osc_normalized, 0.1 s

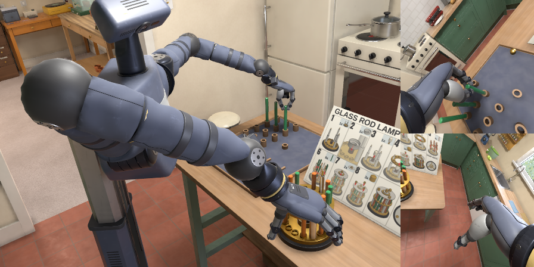R 413 -372 340, 0 0 -100, 100 0 0, 96, tips 15 -12 123, 21 106 124, 4 106 125, -13 107 122, -28 104 102. L 541 564 151, 1 0 -100, -97 -25 -1, 5, tips 15 -35 124, 24 -55 126, 7 -56 125, -10 -40 61, -21 -40 55. Base. Camera 287 -917 892, -8 87 -49, 99 3 -11

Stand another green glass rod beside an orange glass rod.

[0.000, 0.000, 0.000, 0.000, 0.000, 0.000, -1.00, 0.000, 0.000, 0.000, 0.000, 0.000, 0.000, 0.000, 0.000, 0.000, 0.000, 0.000, 0.000, 0.000, 0.000, 0.000, 0.000, 0.000, 0.000, 0.000, 0.000, 0.000, 1.00, 0.000, 0.000, 0.000, 0.000, 0.000, 0.000, 0.000, 0.000, 0.000, 0.000, 0.000, -0.006, -0.004, 0.001, -0.009, 0.000, 0.000, 0.000]
